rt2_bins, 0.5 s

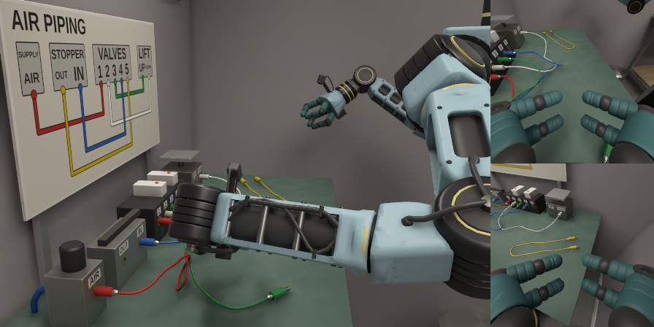R 570 -190 173, 49 66 -57, 80 -59 0, 22, tips 19 -19 109, 19 19 109, -19 19 109, -19 -19 109. L 313 371 85, 35 -81 -47, -92 -39 0, 22, tips 19 19 109, 19 -19 109, -19 -19 109, -19 19 109. Base. Camera -128 888 380, 63 -73 -25, -76 -65 0

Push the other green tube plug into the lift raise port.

0 128 128 128 128 128 128 206 128 128 128 128 128 128 128 128 128 128 128 128 85 141 108 118 124 48 204 128 128 128 128 128 128 128 128 128 128 128 128 128 128 128
